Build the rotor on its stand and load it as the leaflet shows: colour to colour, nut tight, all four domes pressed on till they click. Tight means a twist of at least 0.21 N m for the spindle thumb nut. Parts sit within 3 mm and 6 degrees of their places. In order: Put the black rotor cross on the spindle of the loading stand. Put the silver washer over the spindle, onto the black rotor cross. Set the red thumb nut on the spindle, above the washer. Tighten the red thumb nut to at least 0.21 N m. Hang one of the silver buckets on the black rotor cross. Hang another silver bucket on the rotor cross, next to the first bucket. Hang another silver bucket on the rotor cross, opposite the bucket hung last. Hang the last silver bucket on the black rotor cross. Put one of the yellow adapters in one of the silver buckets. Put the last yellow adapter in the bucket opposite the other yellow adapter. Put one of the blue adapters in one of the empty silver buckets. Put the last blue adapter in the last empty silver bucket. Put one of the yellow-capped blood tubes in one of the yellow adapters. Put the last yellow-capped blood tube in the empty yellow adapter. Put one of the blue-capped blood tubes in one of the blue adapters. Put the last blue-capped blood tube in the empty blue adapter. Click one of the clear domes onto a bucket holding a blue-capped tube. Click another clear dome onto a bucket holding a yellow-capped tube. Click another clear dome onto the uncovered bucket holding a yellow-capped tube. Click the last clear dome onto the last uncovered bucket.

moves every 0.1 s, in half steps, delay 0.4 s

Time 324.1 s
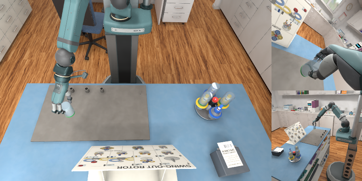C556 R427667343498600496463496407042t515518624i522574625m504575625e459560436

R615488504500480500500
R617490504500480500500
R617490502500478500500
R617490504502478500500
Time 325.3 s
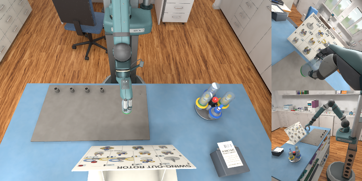C556 R499660345499600496509496401042t515518624i522574625m504575625e487550441

R617490506500480500500
R615490506500480500500
R615490506500480500500
R615490506500482498500
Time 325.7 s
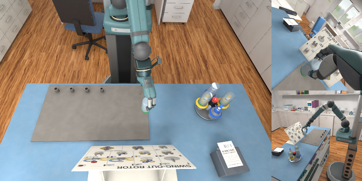C556 R523658345500600496525496403042t515518624i522574625m504575625e496551441

R615488506498482498500
R613488506498482500500
R613490506500482500500
R613490508500484498500
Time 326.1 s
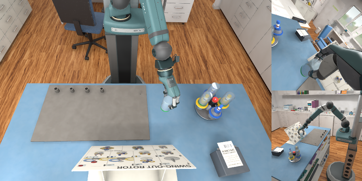C556 R548656346500600496539496408042t515518624i522574625m504575625e505554440

R615490506500484498500
R613490506500484500500
R613490506498484498500
R613490506498486498500
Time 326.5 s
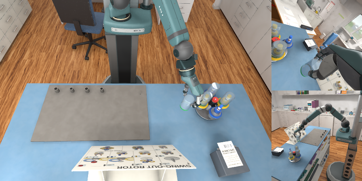C556 R572654346500600496551496414042t515518624i522574625m504575625e514559439

R609492506500486498500
R601496505500488498500
R579508505498490498500
R553522503
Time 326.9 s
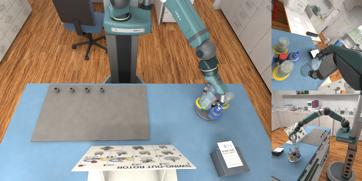C556 R596652347501600495561496421042t515518624i522574625m504575625e525568437

R524540502500498498500t502523495i498487497
R508554501
R502558502
R500550502
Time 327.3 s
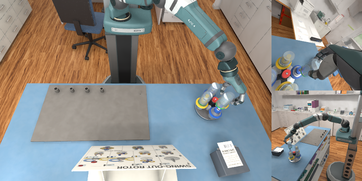C556 R616653348501600496567496426042t515518624i522574625m504575625e535583435

R500530500
hold
hold
hold
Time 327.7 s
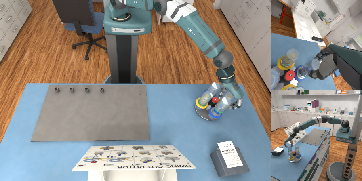C556 R618664348502600496567496426042t516518624i521574625m504575625e538590433

R496502500
R496506500
R498510502
R498514502
R500510500
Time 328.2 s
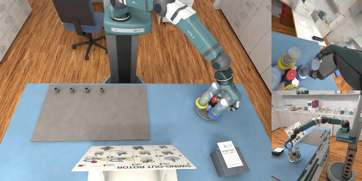C556 R618666348502600496567495426042t516518624i521574625m504575625e538592433

hold
hold
hold
R498510500
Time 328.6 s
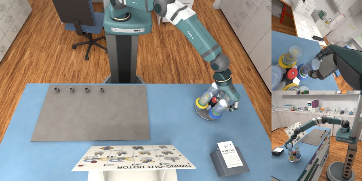C556 R617668348502600496567495426042t516518624i521574625m504575625e538592433

R500520500t500523495
R500520500
hold
R498498502
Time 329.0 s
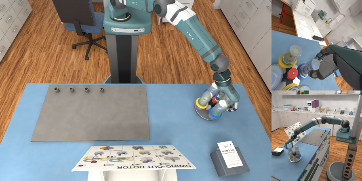C556 R617669348502600495567495426042t516518624i521574625m504575625e538592433

R498490500
R500488500
R500490500
hold
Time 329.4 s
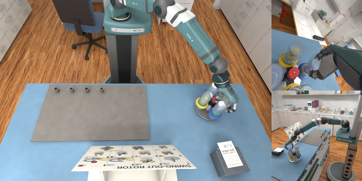C556 R617671348502600495567495426042t515518624i521574625m504575625e538594432

hold
hold
R500502500
R500506502
